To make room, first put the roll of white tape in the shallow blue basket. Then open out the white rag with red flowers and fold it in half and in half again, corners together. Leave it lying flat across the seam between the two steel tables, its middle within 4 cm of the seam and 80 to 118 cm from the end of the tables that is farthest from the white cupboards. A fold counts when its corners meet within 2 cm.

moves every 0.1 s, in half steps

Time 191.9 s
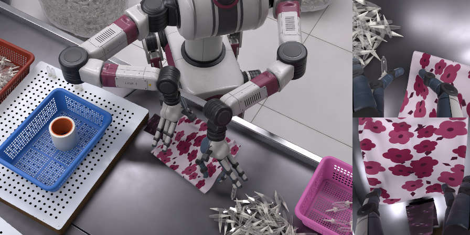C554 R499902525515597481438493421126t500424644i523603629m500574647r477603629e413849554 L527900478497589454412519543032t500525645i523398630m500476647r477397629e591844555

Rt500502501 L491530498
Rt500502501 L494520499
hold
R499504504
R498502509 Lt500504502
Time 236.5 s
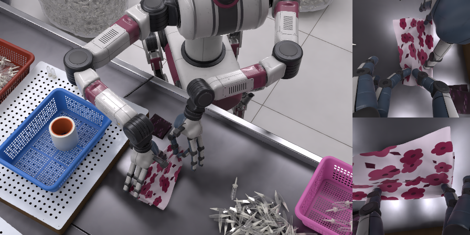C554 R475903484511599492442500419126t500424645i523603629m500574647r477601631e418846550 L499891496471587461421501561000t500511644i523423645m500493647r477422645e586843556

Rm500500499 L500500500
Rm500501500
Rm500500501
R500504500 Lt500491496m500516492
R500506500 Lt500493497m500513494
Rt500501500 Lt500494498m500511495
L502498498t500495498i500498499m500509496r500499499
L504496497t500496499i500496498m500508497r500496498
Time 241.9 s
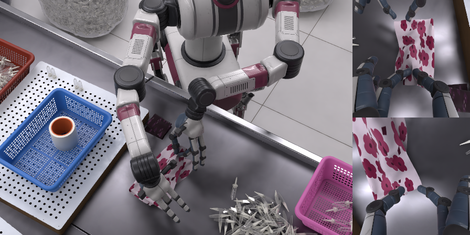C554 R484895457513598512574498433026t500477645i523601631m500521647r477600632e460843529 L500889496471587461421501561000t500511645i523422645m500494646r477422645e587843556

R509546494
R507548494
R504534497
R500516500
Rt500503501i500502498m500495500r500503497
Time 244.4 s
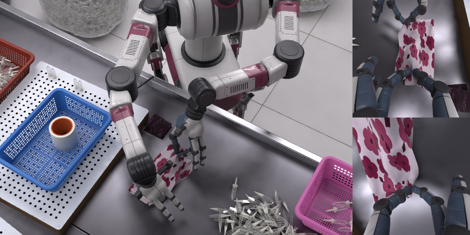C554 R480898460513598511574498433000t500490644i523590640m500508647r477589639e454845530 L500889496471587461421501561000t500511645i523422645m500494646r477422645e587842556

R487462507r500494504
R489468504i500498501r500493504
R493480504i500496502
Ri500495503r500498501
R500500500r500498501
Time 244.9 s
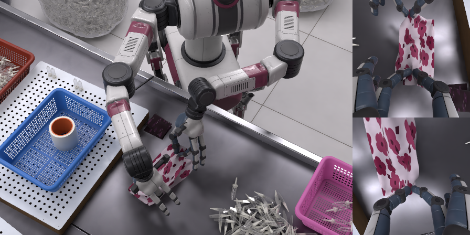C554 R478892461513598512574498433000t500490644i523585642m500508647r477582644e451842531 L500889496471587461421501561000t500511645i523422645m500494646r477422645e587842556

Ri500496502
Ri500498501
Ri500498501
R489490506i500498501r500499500 L495490503503504504500
R476472513 L487474507504508509500
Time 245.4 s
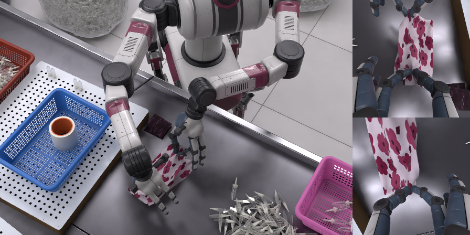C554 R477890461513598512574498433000t500490644i523581644m500508647r477580644e451841531 L499888496469587462422499562000t500511645i523422645m500494646r477422645e587842556

R465460520r500499500e460490515 L484462510505512513500
R464460524500502500500r500498501 L482460510505512515500
R464466524i500499500 L480466510507512515500
R464466524502502500500 L480468510507512513500
R462470524i500499500 L480472512504512511500
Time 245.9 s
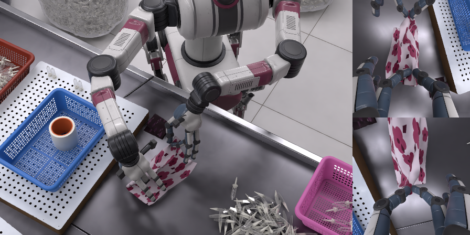C554 R468880467513598511573498432000t500490644i523580644m500508647r477578645e440838536 L494878499455584471430487570000t500511645i523422645m500494646r477422645e588842556

R462476524502502500500i500498501 L478476513504510511500
R462480524500502500500 L477478515504510511500
R463480526500502500500e460486525 L479476515504510511500
R474486520 L486482509504508507500
R488494509 L493494504
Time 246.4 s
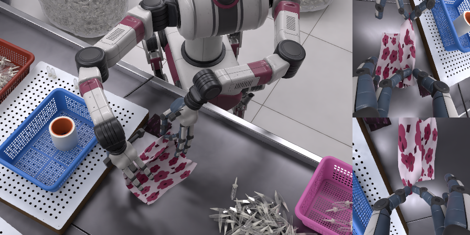C554 R459875473514598511573497431000t500490644i523578645m500508647r477578645e430835541 L489872502446581477437479575000t500511645i523422645m500494646r477422645e587842556

hold
hold
hold
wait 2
R498500498 L496494499497498505500
R495496497 L487486499493496508500
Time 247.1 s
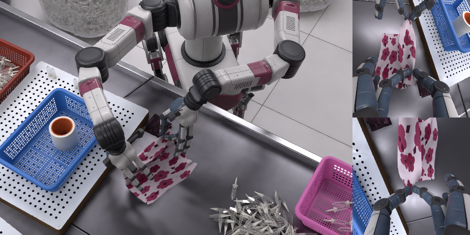C554 R459875473514598511572498431000t500490644i523578645m500508647r477578645e430835541 L488872502445580477437479574000t500511645i523422645m500494646r477422645e587842556

R493496495 L483482497493494508500
R493496495 L483482497493494506500
R493498495 L485482497493494508500
R493496497 L485484499493496508500
L491490498
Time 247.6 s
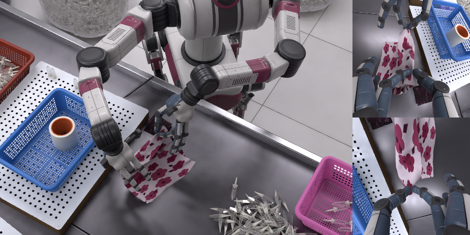C554 R457874472514598511573498431000t500490644i523578645m500508647r477578645e431834541 L484868502442575469435479573000t500511645i523422645m500494646r477422645e587841556

hold
R500500498
hold
hold
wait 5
R504496499 L504496499500498500500
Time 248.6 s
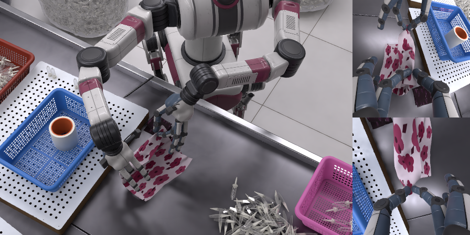C554 R457874472514598511573498431000t500490644i523578645m500508647r477578645e431834541 L484867501441575469435479573000t500511645i523422645m500494646r477422645e587841556

R521470493e523476491 L522478497501496496500
R542442487500498500500e548458484 L542460493500494490500e513472503
R556428484500496500500e565454478 L554450493499494488500
R556434486500494500500e568454482 L556456494501492485500
R560450485 L558466494501492485500
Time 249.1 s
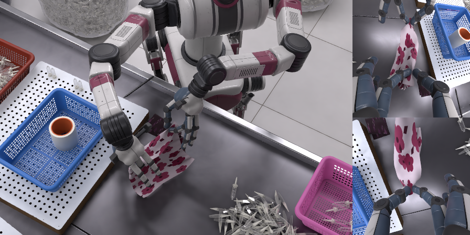C554 R467861469514598512574498433000t500490644i523578645m500508647r477578645e443825537 L494858500449579466429484569000t500511645i523422645m500494646r477422645e591834556

R563460491 L559472498501494485500
R568476494500498502500 L563480499501494485500
R570488493500496500500 L565490499503492485500
R574494494 L567492500503492483500
R575494496498498500500 L568492502503494483500
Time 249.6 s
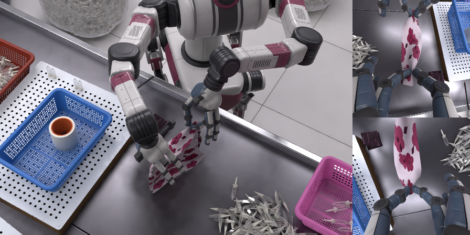C554 R485855467513598512576498435000t500490644i523578645m500508647r477578645e458821533 L511854499462585464423493564000t500511645i523422645m500494646r477422645e599828558

R575494496498496500500 L568494502503494485500
R571496497 L566496500503494485500
R544498497 L541498500
R514498499
hold
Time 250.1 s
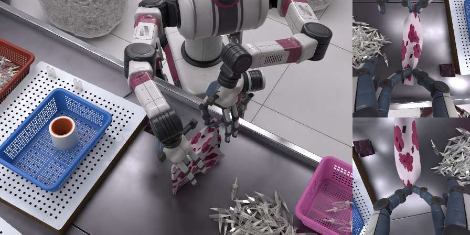C554 R499854466513598512577498436000t500490644i523578645m500508647r477578645e469820532 L524853500472589464421500561000t500511645i523422645m500494646r477422645e605825559

hold
hold
R500500500 L500500500
hold
hold
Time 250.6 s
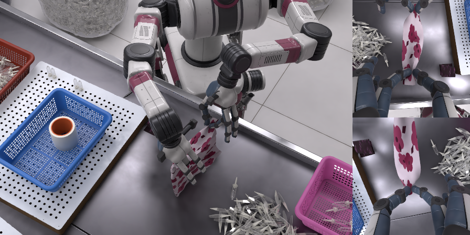C554 R498854466513598512577498436000t500490644i523578645m500508647r477578645e469820532 L524853500472589464421500561000t500511645i523422645m500494646r477422645e605825559

hold
hold
hold
hold
hold
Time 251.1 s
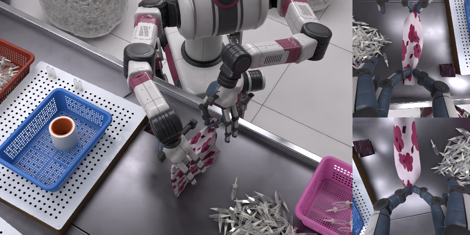C554 R498854466513598512577498436000t500490644i523578645m500508647r477578645e469820532 L524853500472589464421500561000t500511645i523422645m500494646r477422645e605825559

hold
hold
hold
hold
hold
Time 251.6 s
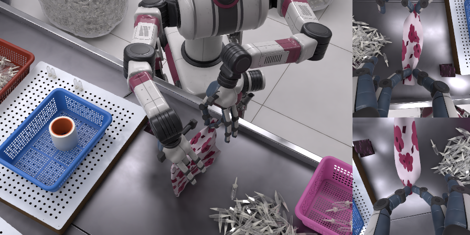C554 R498854466513598512577498436000t500490644i523578645m500508647r477578645e469820532 L524853500472589464421500561000t500511645i523422645m500494646r477422645e605825559

hold
hold
hold
hold
hold
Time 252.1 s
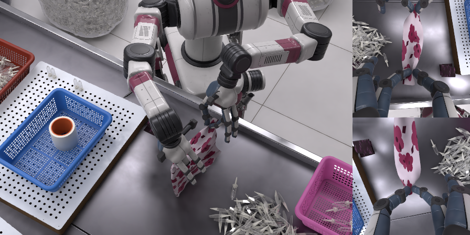C554 R498854466513598512577498436000t500490644i523578645m500508647r477578645e469820532 L524853500472589464421500561000t500511645i523422645m500494646r477422645e605825559

hold
hold
hold
hold
hold
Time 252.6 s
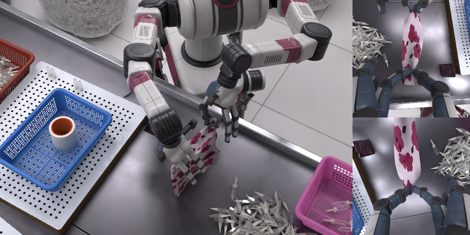C554 R498854466513598512577498436000t500490644i523578645m500508647r477578645e469820532 L524853500472589464421500561000t500511645i523422645m500494646r477422645e605825559

hold
hold
hold
hold
hold
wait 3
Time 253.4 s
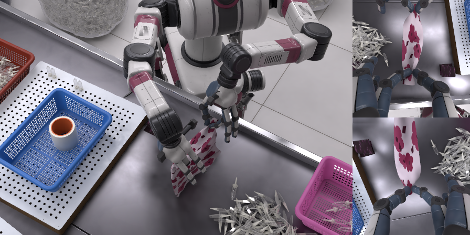C554 R498854466513598512577498436000t500490644i523578645m500508647r477578645e469820532 L524853500472589464421500561000t500511645i523422645m500494646r477422645e605825559

hold
hold
hold
R485518507 L487516507
R471536516e425522502 L475534516
R462548522 L465544520
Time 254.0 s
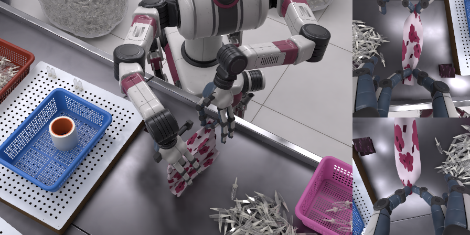C554 R496858468513599512577498436000t500490644i523578645m500508647r477578645e461822533 L521856501472589464421500561000t500511645i523422645m500494646r477422645e605826559

R462548524 L468546521502500502500
R463546526 L466548524503502503500
R459548527 L462548524503504505500
R459550527502502500500 L464552524506504507500
R459550527 L466552524506504507500
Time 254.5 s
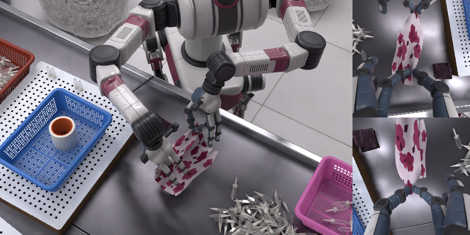C554 R484872475512599512576498436000t500490644i523578645m500508647r477578645e442828537 L511870508468589468422495563000t500511645i523422645m500494646r477422645e602833557

R459548527 L465550526506504507500
R459548527 L462548524506504507500
R461548527e452528522 L464550524506506507500
R465548526502502500500 L470550523506506507500
R470544523500504500500 L475548519506506509500
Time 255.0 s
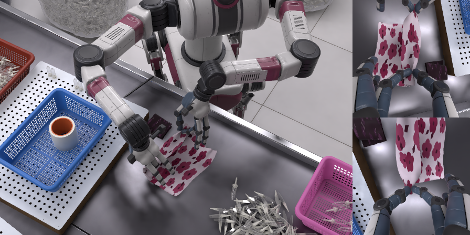C554 R474884482513598512576498435000t500490644i523578645m500508647r477578645e428834543 L502883514461588473426487566000t500511645i523422645m500494646r477422645e599841556

R477538519500504500500 L482544514506506511500
R488524511 L491528508506504509500
R495508503
hold
hold
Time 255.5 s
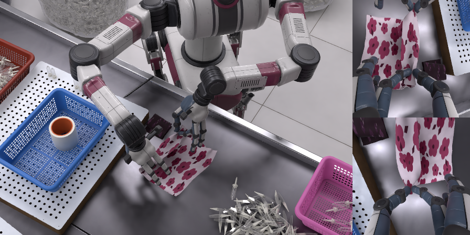C554 R472888484513598511575498434000t500490644i523578645m500508647r477578645e424836546 L500888516456587477428481567000t500511645i523422645m500494646r477422645e600847556

L500500500
hold
hold
hold
R502500500
hold
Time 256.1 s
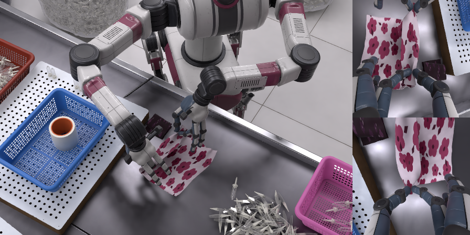C554 R472888484513598512575498434000t500490644i523578645m500508647r477578645e424836546 L500888516456587477428481567000t500511645i523422645m500494646r477422645e600847556

hold
hold
R500500502 L504500501508492509500
R503502504 L509498502516486517500e521528502
R503502505 L511498504519482521500
R503504505 L511498504519482521500
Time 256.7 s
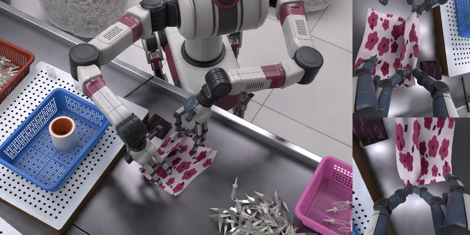C554 R473889485513598512575498434000t500490644i523578645m500508647r477578645e424836546 L502888516450584481425469559000t500511645i523422645m500494646r477422645e604851556

R503502505 L509496504519482523500
R503502505 L509498502521484522500
R503504505 L509502502519484521500
R501504504 L509504502516486517500
R503504504 L505510503510492510500
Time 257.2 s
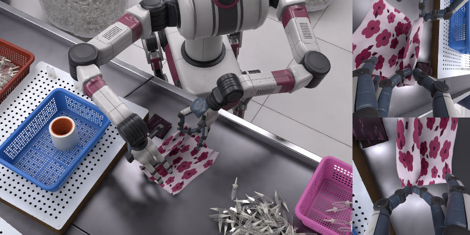C554 R473890486513598511575498434000t500490644i523578645m500508647r477578645e423837546 L504887517437577486426447540000t500511645i523422645m500494646r477422645e611858558

R503506504 L502514502
R501506504 L500518500
R501506504 L500518500
L500514500
hold
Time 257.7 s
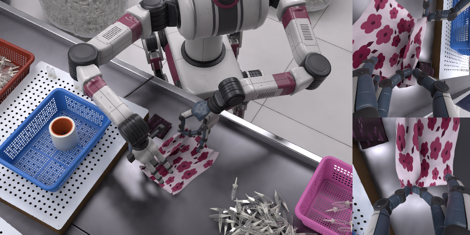C554 R474891487513598512575498434000t500490644i523578645m500508647r477578645e423837547 L504891517437576487426445538000t500511645i523422645m500494646r477423645e612861558

R502502502 L507504503t500488495m500517492
R505502505 L511504506t500487494m500519490
R508502507 L516504507
R506500507 L516502507
R506502507 L515502505
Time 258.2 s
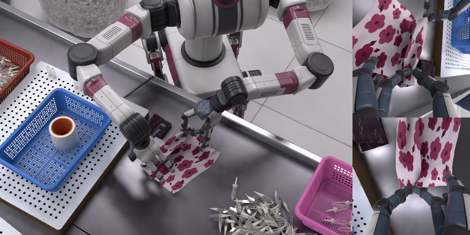C554 R475891488513598512575498434000t500490644i523578645m500508647r477578645e422837547 L507891519437576486426445539000t500511645i523422645m500494646r477425646e615861559

R506500507 L515502505
R505500505
L504502501500500498500
L494498501496498489500
R500498498 L488490502490498480500
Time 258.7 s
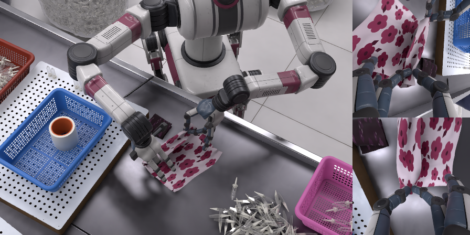C554 R476892489513598512575498434000t500490644i523578645m500508647r477578645e422837547 L508891519439578485424448539000t500511645i523422645m500494646r477424646e615860559

L484484501486498474500t500489495m500516492
R500496500 L484486501488498472500t500492497m500511495
L490492500492498481500t500494497m500509496r500499500
L496496501i500499500r500498499
Li500498499
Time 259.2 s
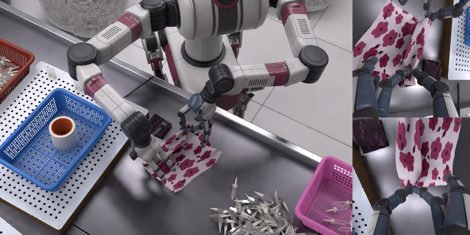C554 R476891489513598512575498434000t500490644i523578645m500508647r477578645e422837547 L506889519454586477416466541000t500512645i523422645m500494646r477422645e608850556

Lr500498499
hold
hold
R510500498512498508500 L505500497503502504500
R517498494522496516500 L511500496504504509500
R525498491527496521500 L517500492503504514500
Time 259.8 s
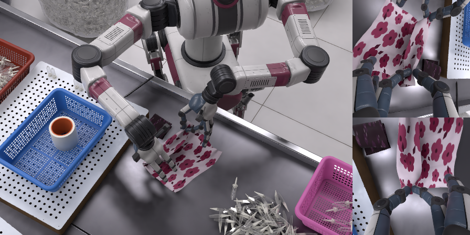C554 R478891489508598519576507435000t500490644i523578645m500508647r477578645e428836543 L507888519451585479417463542000t500512645i523420644m500494646r477420644e609851557

R525496491527496521500 L515500493502504512500
R523496493527494521500 L513498493504506511500
R523498493525494521500e594486460 L513500495504506511500
R523502493525494523500e599486467 L513502495504504511500
R519500494525496521500e599496473 L509504496502504512500
